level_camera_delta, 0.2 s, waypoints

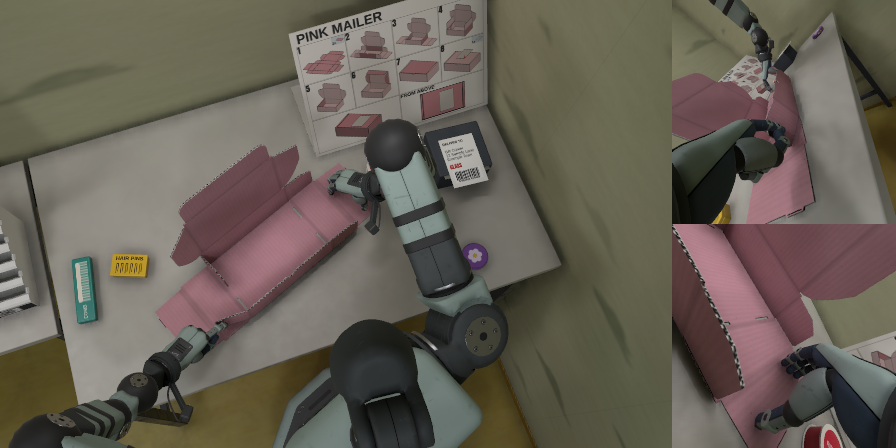R 30 1328 515, -2 100 -1, -84 -1 54, 65, tips 8 1 104, 17 80 105, 3 77 104, -11 80 102. L -259 1317 198, 13 97 20, -53 24 -81, 0, tips 27 -66 79, 25 -92 102, 5 -34 53, -8 -32 49. Base. Camera 2143, 0 95 33, 100 0 0

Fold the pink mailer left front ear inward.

R502511497499500500502t505500500i500500500m500502501r500499500 L494500517501502500500t500500500i499500500m500500500r500500500 B500500500
